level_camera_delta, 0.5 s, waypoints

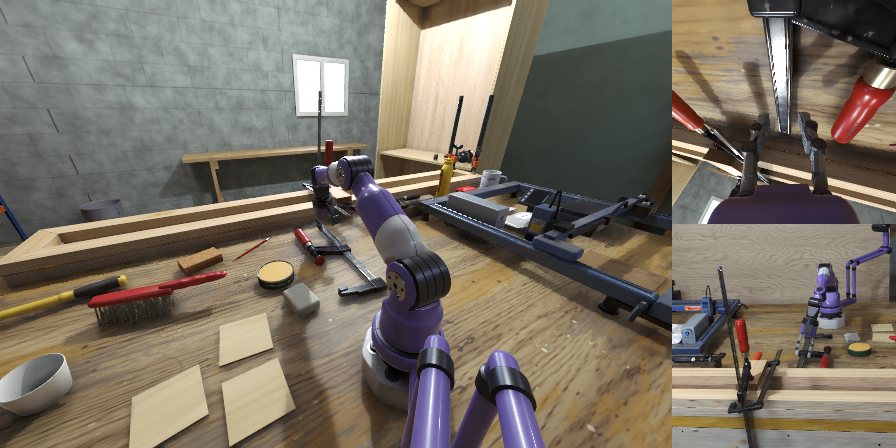R -35 377 777, 6 91 40, -86 25 -44, 36. Camera 438, 0 43 90, 100 0 0

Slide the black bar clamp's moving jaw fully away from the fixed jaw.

R494499506504499495500
